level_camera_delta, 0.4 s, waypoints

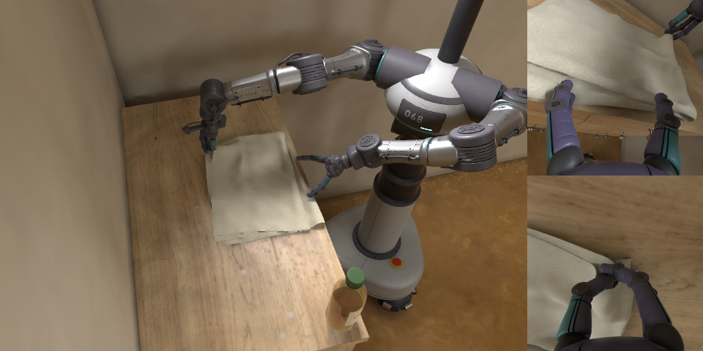R -141 867 776, -17 99 -5, -53 -5 85, 0, tips 0 1 92, 8 -10 89, -8 5 95. L 109 878 695, -88 47 -7, -26 -36 89, 83, tips 0 49 96, 8 -48 97, -8 -48 97. Camera 1790, 0 78 62, 100 0 0

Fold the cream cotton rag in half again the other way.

R497520494501501500500t500517485i500494495m500480488 L499503500501500500500t500500500i500500500m500495498
